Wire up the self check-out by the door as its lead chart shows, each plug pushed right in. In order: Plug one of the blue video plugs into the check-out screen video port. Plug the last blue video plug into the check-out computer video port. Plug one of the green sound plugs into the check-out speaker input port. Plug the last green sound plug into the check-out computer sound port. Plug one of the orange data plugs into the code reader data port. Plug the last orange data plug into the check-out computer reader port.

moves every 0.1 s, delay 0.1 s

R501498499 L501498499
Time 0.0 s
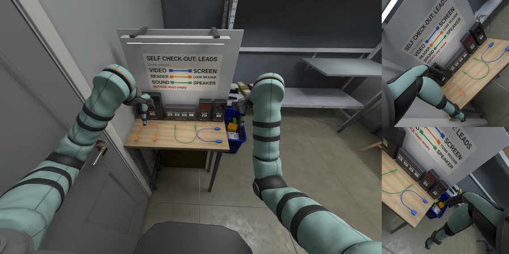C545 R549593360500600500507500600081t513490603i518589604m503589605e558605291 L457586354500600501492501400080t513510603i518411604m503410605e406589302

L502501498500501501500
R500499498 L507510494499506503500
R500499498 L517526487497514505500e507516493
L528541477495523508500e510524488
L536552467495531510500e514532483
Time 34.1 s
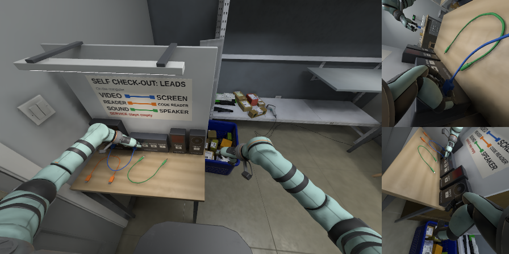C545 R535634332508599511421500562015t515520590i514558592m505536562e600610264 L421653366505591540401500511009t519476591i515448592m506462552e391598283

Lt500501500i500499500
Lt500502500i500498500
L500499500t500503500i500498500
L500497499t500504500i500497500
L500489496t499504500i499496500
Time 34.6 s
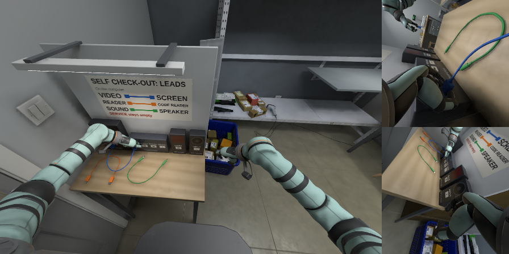C545 R535634332508599511421500562015t515520590i514558592m505536562e601610263 L421653365505591540401500511013t519480591i515445592m506462552e390598282

L500480490499501500500t500501500i500498500
L503476478498505500500t499498500i500498500m500500502
L509476469497509500500t498497500i500500499m500501505
L525480469496513500500t497498500m500502506
L541486473495516500500m500501506
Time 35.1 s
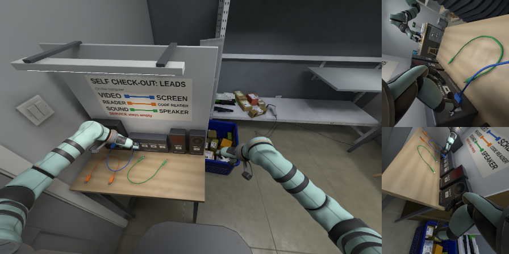C545 R535634332508599511421500562015t515520590i514558592m505536562e601610263 L427642354509593536403500523014t516479591i515442592m506463557e383594276

L553491483495517501500m500500505
L560497491494516501500t499500500
L558503494495515501500t499500500
L550511494496514501500
L534523495497509501500
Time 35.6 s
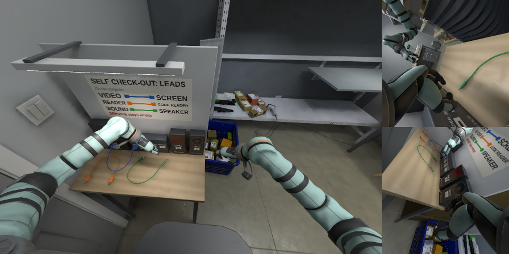C545 R535634332508599511421500562015t515520590i514558592m505536562e600610263 L456643347515596524414501550013t515479591i515443591m506463562e394596288

L517532497m500500501
L508530497
L504522498
L502511498
L501503499
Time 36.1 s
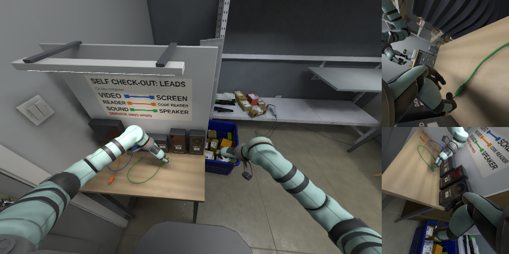C545 R535634332508599511421500562015t515520590i514558592m505536562e601610263 L462657347515596522415501553013t515479591i515443591m506464562e402603289

hold
hold
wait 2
L499498499
hold
hold
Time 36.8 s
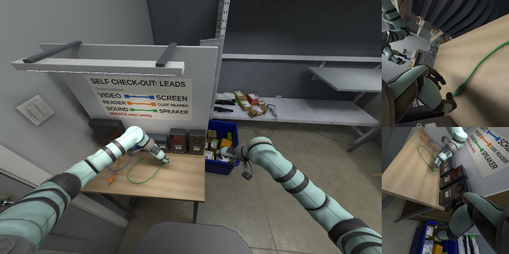C545 R535634332508599511421500562015t515520590i514558592m505536562e600610263 L461657347515596522415501552013t515479591i515443591m506464562e402603289

hold
L500506499
L501513499501501500500
L501514499501502500500
L501514499t500497500i500503500
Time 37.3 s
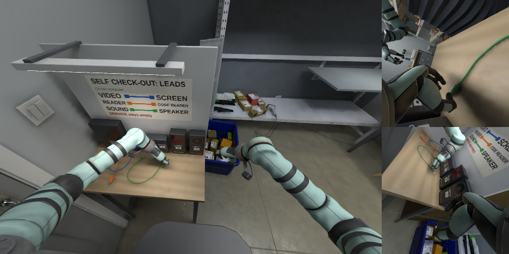C545 R535634332508599511421500562015t515520590i514558592m505536562e600610263 L462662347516596523416501554013t515479591i515443591m506464562e404605289

L501511499t500495500i500505500
L501507499
Li500505500
L500500499i500505500
Lt500498499i501505500
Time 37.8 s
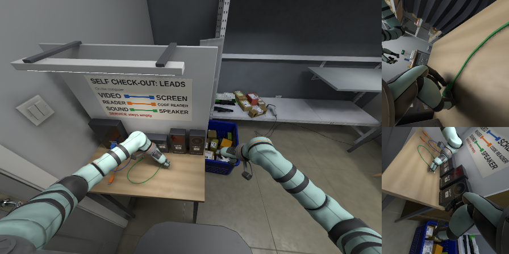C545 R535634332508599511421500562015t515520590i514558592m505536562e600610263 L462666347516596523416501554005t515474591i515449592m506464562e406606288

Lt500498500i501505500
L500498499t500497500i501505500
Lt500500499i500501499
Lt501496497i501505497m500500498
Lt501491495i501508494m500500497
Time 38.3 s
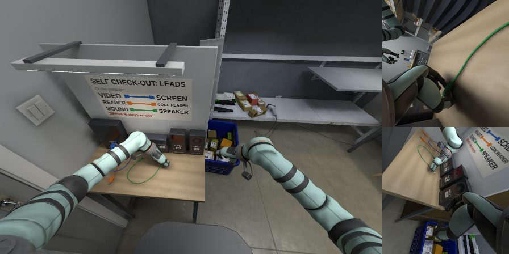C545 R535634332508599511421500562015t515520590i514558592m505536562e600610263 L462666347516596523416501554002t515473590i516453591m506463562e406606288

Lt501490495i502509494
Lt501489495i502511494m500500497
hold
Lm500500497
L500497498t502489495
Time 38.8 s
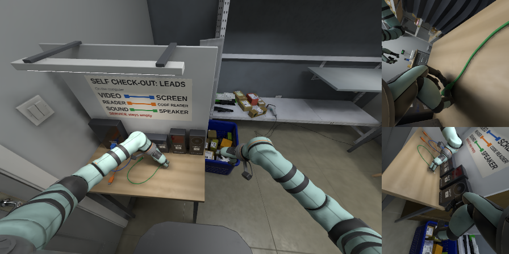C545 R535634332508599511421500562015t515520590i514558592m505536562e600610263 L462666347516596523416501554000t514472590i517454592m506463558e406606288

L501489496
L503479494m500500497
L510473492500495499500
L520471492500489499500
L532479495500486500500
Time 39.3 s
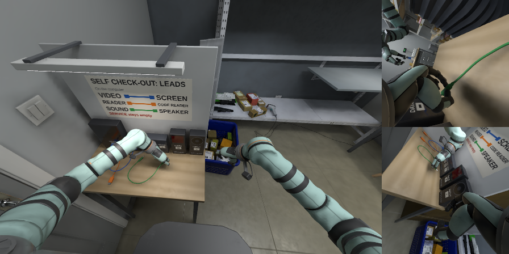C545 R535634332508599511421500562015t515520590i514558592m505536562e601610263 L467656344514596524411501546000t514471590i517454592m506463554e402604287

L541490498500486500500m500499499
L546496500500486500500
L548497500500487500500
L548497500500487499500
L547497500501487499500
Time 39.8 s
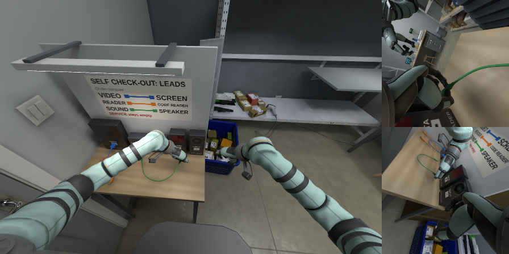C545 R535634332508599511421500562015t515520590i514558592m505536562e600610263 L491653344507596526402501522000t514471590i517454592m506462553e413608291

L540499502501489500500
L531500505501491500500
L519501510
L508501514
L502500509t503490495
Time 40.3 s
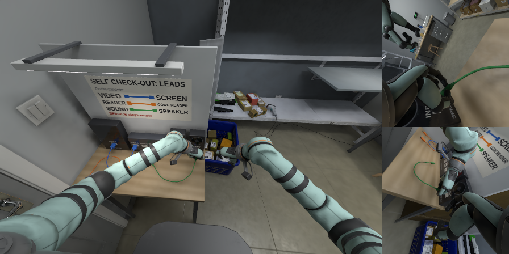C545 R535634332508599511421500562015t515520590i514558592m505536562e600610263 L506654349503596528400501509000t514471590i517454592m506462553e426609295

hold
hold
hold
L498499500497498500500
L496499501493497500500
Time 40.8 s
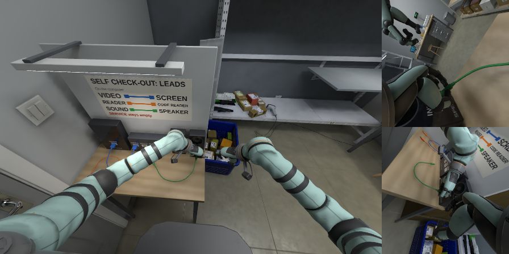C545 R535634332508599511421500562015t515520590i514558592m505536562e600610263 L506654350503596526400501508001t515471590i517454592m506462553e427608296

L497498501491497501500
L497498501492497501500
L499498503
L500498505499500500500
L500498505
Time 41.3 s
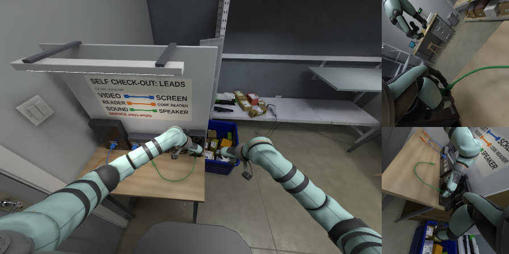C545 R535634332508599511421500562015t515520590i514558592m505536562e600610263 L505654351501599516400501504001t515471590i517454592m506462553e429606298

L500498504
L500499503
L500498503
L500497502t503489495
L499497502
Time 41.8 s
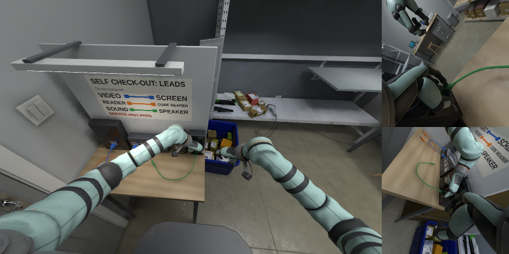C545 R535634332508599511421500562015t515520590i514558592m505536562e600610263 L505654353501599516400501504001t515471590i517454592m506462553e430605299

hold
Li501511492
hold
hold
L500498503501500500500t503488494i503513491
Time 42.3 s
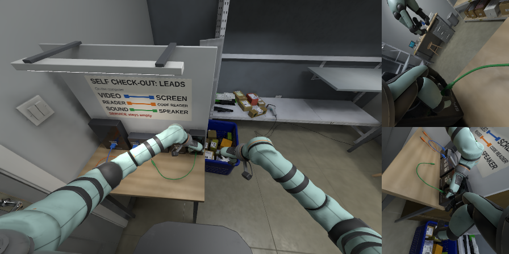C545 R535634332508599511421500562015t515520590i514558592m505536562e600610263 L505654354502599516400501504001t516471590i515453592m506462553e430605300

L501497505503500500500t503485493i503515490
L501497507505500500500t503485492i504515489
L500498507506500500500
L499498507510500500500
L498498508513499499500
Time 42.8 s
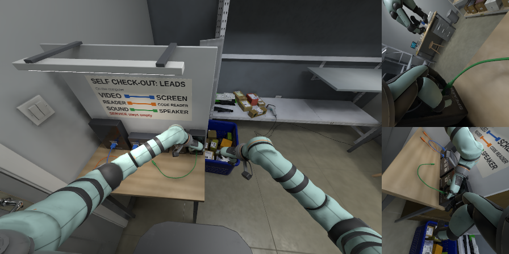C545 R535634332508599511421500562015t515520590i514558592m505536562e600610264 L506653357502596527400501504000t518471589i515453592m506462553e429606299

L499497509509499499500
L499497510504500500500t499486494
Lt497485493
hold
hold
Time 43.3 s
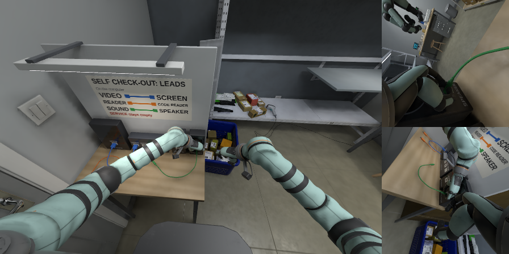C545 R535634332508599511421499562015t515520590i514558592m505536562e600611265 L506653359503594535400501505000t520471589i515453592m506462553e429607299

L499498509504499499500
L499498510507499499500
L499498511506499500500
L499499512
hold
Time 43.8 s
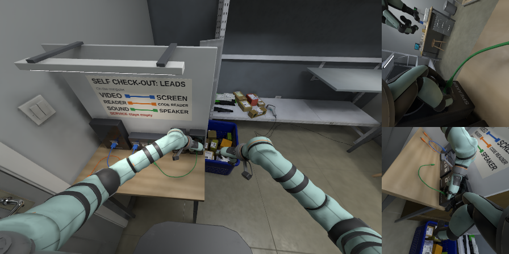C545 R535633333508599512421499562015t515520590i514558592m505536562e600611265 L506653360503590543400501505000t520471589i515453592m505463553e429608298

hold
hold
L499498506t498492497i502509495
L498498502t500499500i500501500
L499499501t500501500i500499500
L499499501499499499500t500502500i499499500
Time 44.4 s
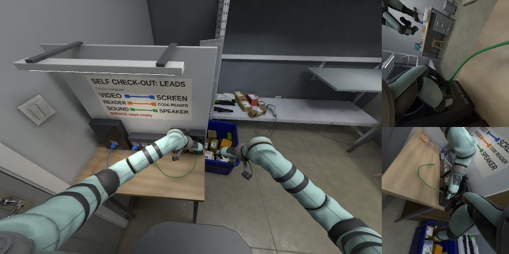C545 R535634332508599511421500562015t515520590i514558592m505536562e600610264 L506653359503590543400501505001t520471590i516453593m505462553e427609296

L498499499497500500500t500502500i499498500e502501500
L498499496494502501500t500503501i499497500
L498498494494502501500t500503500i499497499
L498498493495502500500t500501500i500498499m499500500
L499498494t499499499i500497499m499501502
